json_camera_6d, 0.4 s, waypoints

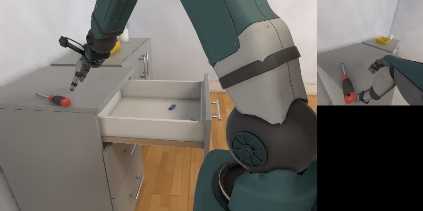R -281 -82 773, -53 76 37, -7 -48 88, 71, tips 15 4 125, 21 90 125, 4 90 125. Camera 492, -4 -89 -45
{"arm": {"position": [-0.281, -0.082, 0.773], "rotation": [-0.844, -0.439, -0.308, -0.071, -0.478, 0.875], "gripper": 0.071, "thumb": [0.015, 0.004, 0.125], "index": [0.021, 0.090, 0.125], "middle": [0.004, 0.090, 0.125]}}

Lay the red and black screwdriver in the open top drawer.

{"arm": {"position": [-0.349, -0.077, 0.762], "rotation": [-0.812, -0.379, -0.445, -0.194, -0.543, 0.817], "gripper": 0.077, "thumb": [0.015, 0.001, 0.125], "index": [0.021, 0.092, 0.125], "middle": [0.004, 0.092, 0.125]}}
